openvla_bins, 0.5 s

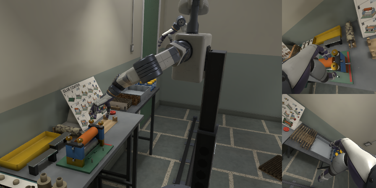R 202 -394 1881, -4 95 30, -91 -15 38, 96, tips 15 -12 123, 21 106 124, 4 106 125, -13 107 122, -28 104 102. L -219 120 1273, -3 95 30, 99 -1 13, 51, tips 15 -14 124, 23 -80 126, 6 -80 126, -10 -41 66, -21 -39 60. Base. Camera 701, 4 -95 -30

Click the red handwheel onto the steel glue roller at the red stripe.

128 128 128 128 128 128 255 128 128 128 128 128 128 128 128 128 128 128 128 128 128 128 135 99 185 138 109 126 184 128 128 128 128 128 128 128 128 128 128 128 128 128 128 128 128 128 128
